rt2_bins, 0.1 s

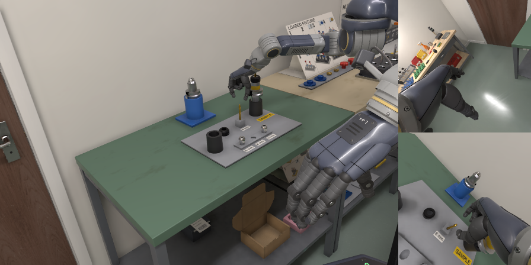R 364 -514 141, 2 -3 -100, 64 -77 4, 23, tips 15 20 124, 15 73 126, 6 44 74, -10 40 66, -21 39 60. L 504 319 328, 0 0 -100, -100 0 0, 96, tips 15 12 123, 21 -106 124, 4 -106 125, -13 -107 122, -28 -104 102. Base. Camera 743 647 660, -15 -86 -48, -97 22 -9

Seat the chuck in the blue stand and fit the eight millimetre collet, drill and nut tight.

0 128 128 128 128 128 128 194 128 128 128 128 128 128 128 128 128 128 128 128 128 128 128 128 128 128 128 128 128 0 128 128 128 128 128 128 128 128 128 128 128 128 128 128 128 128 128 128
